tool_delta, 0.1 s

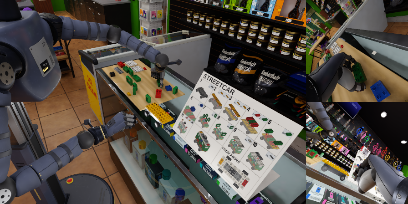R -77 601 696, 77 50 39, 45 -87 22, 0, tips 21 44 80, 18 47 124, 6 43 74, -10 40 66, -22 39 60. L 43 651 1135, 0 100 0, 18 0 -98, 48, tips 15 -4 124, 15 -90 126, 6 -44 74, -10 -40 66, -22 -39 60. Base. Camera 674, 0 58 82, 100 0 0

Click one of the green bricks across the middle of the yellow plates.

R500500500t500501500i499501501m500500500r500500500l500500500 L500500500500500500494t500495500i500503500m500500500r500500500l500500499 B500500500
